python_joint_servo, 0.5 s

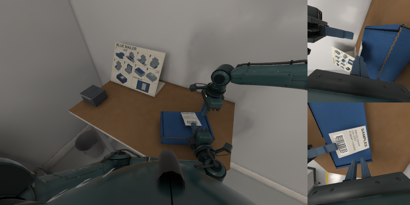R joints 102 38 -119 95 97 -66 -42, 494 -196 142, 3 1 -100, 100 8 3, 13. L joints 31 -14 -87 78 -44 -94 -3, 425 -146 113, 96 9 -26, -26 -1 -97, 0. Torso joints 494. Base. Camera 111 9 573, 69 7 -72, 10 -99 0
right.servo_j([1.778, 0.665, -2.083, 1.652, 1.689, -1.154, -0.726])
right.gripper.move(0.013)
left.servo_j([0.549, -0.240, -1.514, 1.366, -0.776, -1.646, -0.056])
left.gripper.move(0.000)
torso.move(0.494)
base.move(0.000, 0.000, 0.000)

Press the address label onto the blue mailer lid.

right.servo_j([1.715, 0.483, -2.099, 1.573, 1.684, -1.091, -0.610])
left.servo_j([0.546, -0.243, -1.582, 1.311, -0.756, -1.652, 0.027])
